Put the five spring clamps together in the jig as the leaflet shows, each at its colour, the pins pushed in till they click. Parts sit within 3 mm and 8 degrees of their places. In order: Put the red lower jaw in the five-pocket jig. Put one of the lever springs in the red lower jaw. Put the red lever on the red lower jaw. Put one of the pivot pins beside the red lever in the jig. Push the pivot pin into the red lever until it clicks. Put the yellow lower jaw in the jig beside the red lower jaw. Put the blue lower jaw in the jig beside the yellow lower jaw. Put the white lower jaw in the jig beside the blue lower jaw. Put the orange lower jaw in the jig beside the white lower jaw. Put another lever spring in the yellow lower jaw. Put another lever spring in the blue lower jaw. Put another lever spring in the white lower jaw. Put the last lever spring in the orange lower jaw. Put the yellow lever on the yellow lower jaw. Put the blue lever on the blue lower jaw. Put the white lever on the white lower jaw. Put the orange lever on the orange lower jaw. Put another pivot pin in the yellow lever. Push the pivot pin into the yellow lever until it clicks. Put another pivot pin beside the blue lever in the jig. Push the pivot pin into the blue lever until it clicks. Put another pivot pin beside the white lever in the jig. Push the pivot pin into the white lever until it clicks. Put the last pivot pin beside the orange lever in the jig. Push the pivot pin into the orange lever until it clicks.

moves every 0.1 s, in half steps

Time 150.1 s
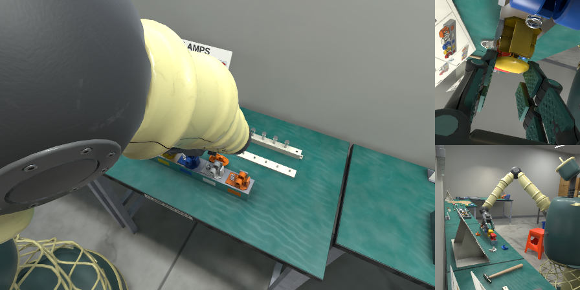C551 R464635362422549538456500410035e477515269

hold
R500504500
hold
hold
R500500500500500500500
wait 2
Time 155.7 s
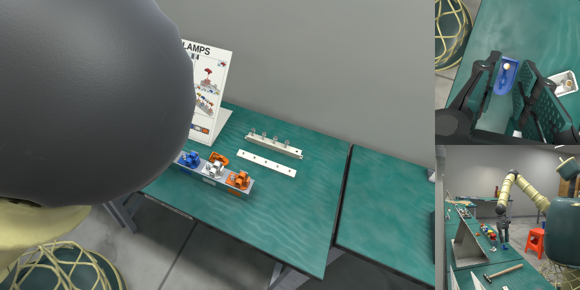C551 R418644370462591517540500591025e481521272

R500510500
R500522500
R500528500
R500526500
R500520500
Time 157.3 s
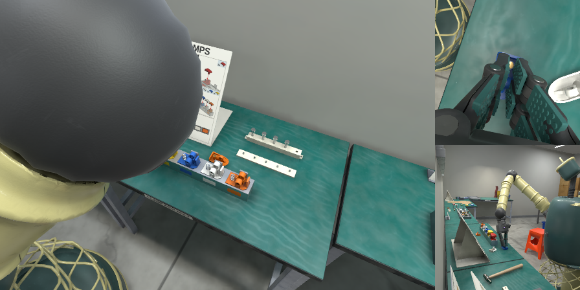C551 R418651370461591517540500591008e482523277

R502466500
R504446499500502498500
R510428500499504496500
R523412494495508491500
R541400486490514486500
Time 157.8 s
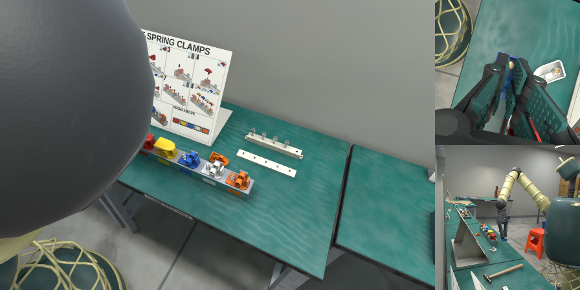C551 R422632369467593517545500589008e477515266

R554402478487522480500
R567410474484526475500e425426446
R579422472480528473500
R591434472476532472500
R598446471474536470500
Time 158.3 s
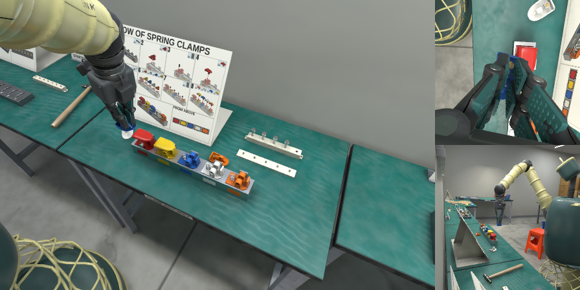C551 R443610361492599506567501574008e458497253

R600454469470536469500
R604464468466536470500
R608476468464538472500e442470562
R610486469461540476500
R612494469461540478500
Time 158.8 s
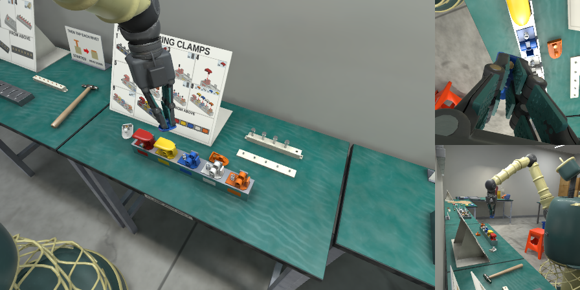C551 R473603352512596474589501545008e442487264

R612504469459538479500
R614514467456538483500
R616524468458538485500e525544611
R617534466457536489500e542562608
R613546465459536493500e554578606
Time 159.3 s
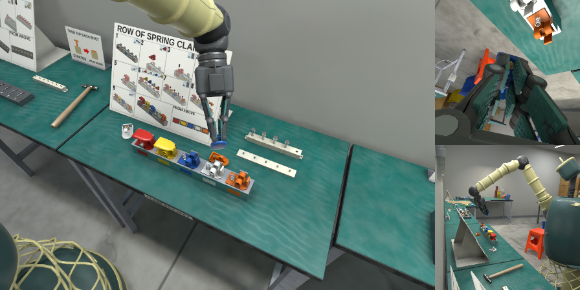C551 R504608343505577436600502510008e446496291

R608554468458534495500e565592601
R602562471462530498500e571604592
R595572472465528501500e574616580
R585582475467526501500e576626569
R574594477471524504500
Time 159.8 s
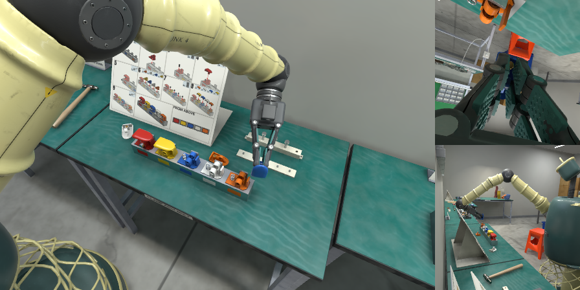C551 R530627336483552417598501480008e466525313

R560604481477520503500
R545604483481514503500
R524584488490506502500
R509560495496502499500
R500532498
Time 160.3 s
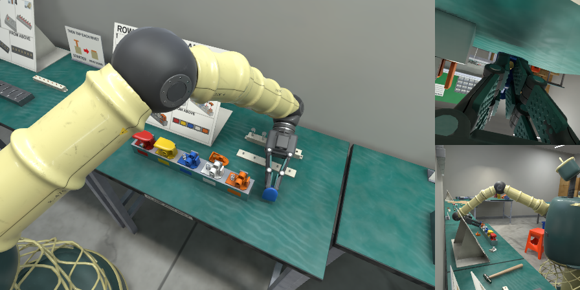C551 R538648333473542413596500471008e478552322

R500516500500500500500
R500508500
hold
hold
hold
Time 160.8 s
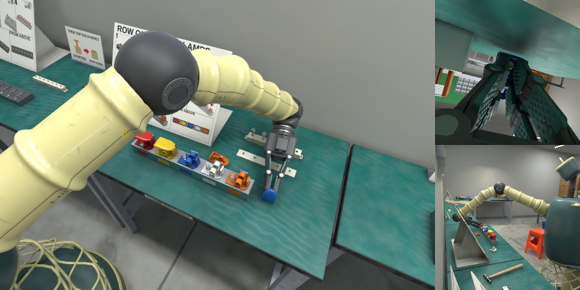C551 R538650333473542413596500471008e478553323

R500504500
R500510500
R500508500498500498500
R498504500498500498540
R498502500500500500540
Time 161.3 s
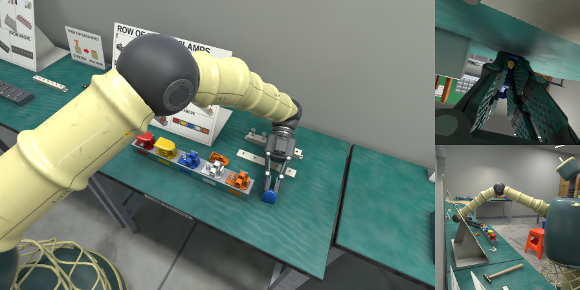C551 R538652333474542413596499471020e478554323

R500500500500500500540
R500500500
hold
hold
R500498500502500500500
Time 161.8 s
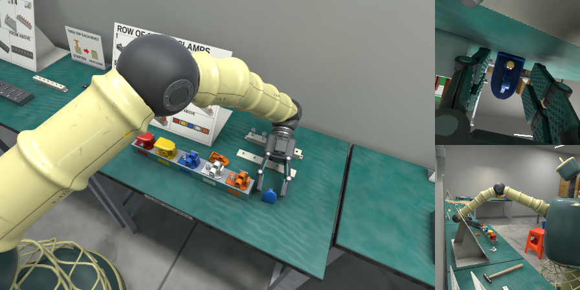C551 R538652333474542413596499471051e478555323

R500494498515500496500
R499490494530500491500e504436450
R496488489541500486500e501414427
R494492487549500485500e500406411
R494496489555500484500e499404392
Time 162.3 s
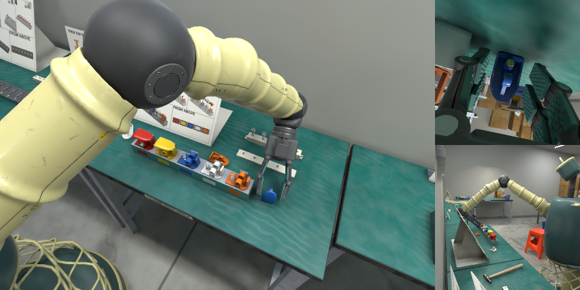C551 R538650330480571432596500471051e479538309

R494496487559500483500e499408376
R495498483562500481500e500416358
R495500483564500480500
R495502483566500480500
R495500483566500482500
